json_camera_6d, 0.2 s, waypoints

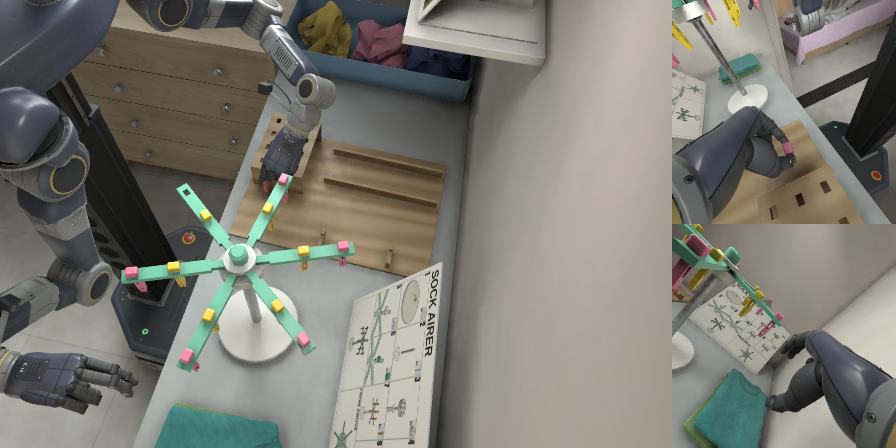R -358 262 807, 54 57 62, 84 -28 -46, 70, tips 15 4 125, 24 89 126, 6 89 125, -10 40 66, -21 39 60. L -169 -122 1218, -39 37 84, 29 -82 50, 7, tips 15 -31 125, 15 -62 125, 7 -45 65, -10 -42 58, -21 -41 52. Base. Camera 1893, 3 -51 -86
{"right": {"position": [-0.358, 0.262, 0.807], "rotation": [0.087, -0.772, 0.629, 0.839, -0.283, -0.464], "gripper": 0.070, "thumb": [0.015, 0.004, 0.125], "index": [0.024, 0.089, 0.126], "middle": [0.006, 0.089, 0.125], "ring": [-0.010, 0.040, 0.066], "little": [-0.021, 0.039, 0.060]}, "left": {"position": [-0.169, -0.122, 1.218], "rotation": [-0.875, -0.437, -0.206, 0.292, -0.818, 0.496], "gripper": 0.007, "thumb": [0.015, -0.031, 0.125], "index": [0.015, -0.062, 0.125], "middle": [0.007, -0.045, 0.065], "ring": [-0.010, -0.042, 0.058], "little": [-0.021, -0.041, 0.052]}, "base": [0.000, 0.000, 0.000]}

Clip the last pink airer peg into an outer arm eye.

{"right": {"position": [-0.358, 0.263, 0.807], "rotation": [0.088, -0.773, 0.629, 0.839, -0.283, -0.464], "gripper": 0.071, "thumb": [0.015, 0.004, 0.125], "index": [0.024, 0.089, 0.126], "middle": [0.006, 0.089, 0.125], "ring": [-0.010, 0.041, 0.066], "little": [-0.021, 0.039, 0.060]}, "left": {"position": [-0.168, -0.135, 1.193], "rotation": [-0.888, -0.398, -0.231, 0.241, -0.830, 0.502], "gripper": 0.000, "thumb": [0.015, -0.038, 0.123], "index": [0.016, -0.055, 0.124], "middle": [0.007, -0.045, 0.065], "ring": [-0.010, -0.042, 0.057], "little": [-0.021, -0.041, 0.052]}, "base": [0.000, 0.000, 0.000]}
